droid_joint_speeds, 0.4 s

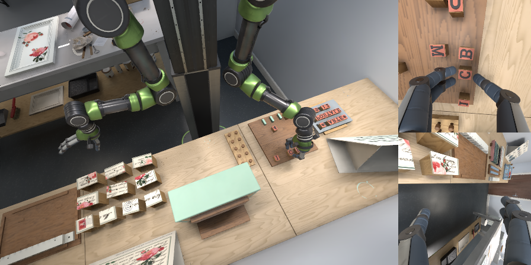R joints 70 -15 125 0 -100 0, 218 -595 1082, 26 -72 -65, 22 -61 76, 126, tips 0 -75 146, 12 74 147, -12 74 147. L joints 42 -15 101 24 -55 138, 346 415 908, -4 0 -100, 99 15 -4, 31, tips 0 24 146, 12 -23 146, -12 -23 147. Torso joints 828. Base. Camera 611 -22 1799, -46 -2 -89, 15 98 -10

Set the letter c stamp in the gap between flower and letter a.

[0.00, 0.00, 0.00, 0.00, 0.00, 0.00, 0.00, 0.000, 0.000, 0.000, 0.000, 0.000, 0.000, 0.000, 0.000, 0.000, 0.02, 0.02, -0.11, 0.06, 0.06, -0.07, 0.76, 0.000, 0.000, 0.000, 0.000, 0.000, 0.000, 0.000, 0.000, 0.000, 0.000, 0.000, 0.000, 0.000]
